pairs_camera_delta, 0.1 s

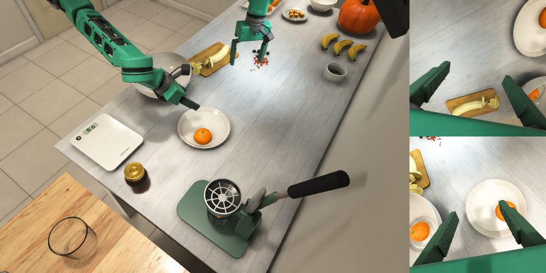R -51 -129 852, 52 20 83, 52 70 -49, 78. L 156 -288 931, -7 64 76, -96 16 -21, 104. Base. Camera 1564, 2 -58 -82

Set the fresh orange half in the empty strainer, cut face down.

R: position x=+24 y=+48 z=-9 rotation rx=+0.3 ry=+4.8 rz=+5.8 | L: position x=+0 y=+0 z=+0 rotation rx=+0.0 ry=-0.1 rz=+0.1 | base forward=+0 left=+0 turn_left=+0.0
